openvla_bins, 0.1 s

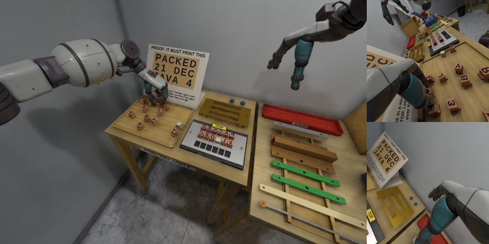R 343 -167 486, 0 70 72, -5 -71 70, 119, tips 21 -14 152, 30 130 154, 6 130 154. L -127 -105 728, 0 70 72, -98 -14 14, 11, tips 21 -36 153, 23 -80 155, 9 -55 93. Base. Head -3 46. Camera 487, 0 -70 -72

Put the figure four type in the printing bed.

128 128 128 128 128 128 255 128 128 128 128 128 128 128 128 128 128 129 128 128 128 128 22 128 128 128 128 128 128 128 128 128 128 128 128 128 128
